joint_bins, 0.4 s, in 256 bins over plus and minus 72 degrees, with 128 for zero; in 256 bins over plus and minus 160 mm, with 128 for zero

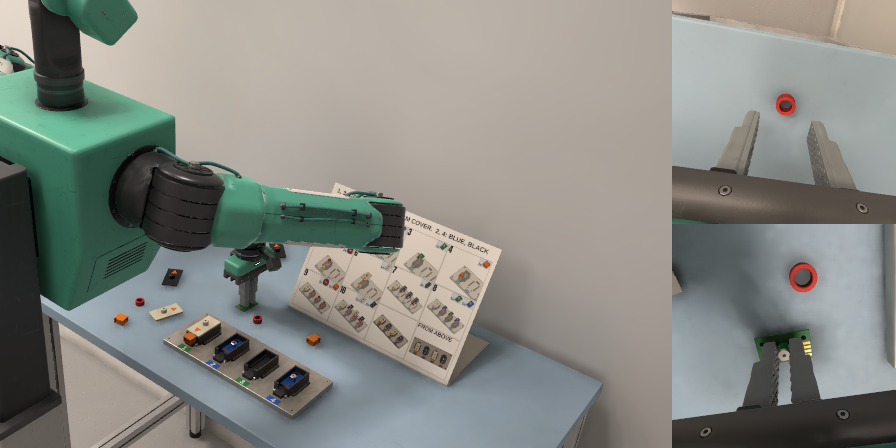R joints 71 21 -109 99 -113 69 -1, 479 -37 21, 0 0 -100, -100 6 0, 10. L joints 76 55 -106 95 -102 63 -47, 564 360 58, 0 1 -100, 100 -1 0, 42. Torso joints 801. Base. Camera -720 -1057 1126, 72 48 -49, 59 -80 8

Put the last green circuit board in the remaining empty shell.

135 143 131 152 129 133 132 0 128 128 128 128 128 128 128 98 128 128 128 128
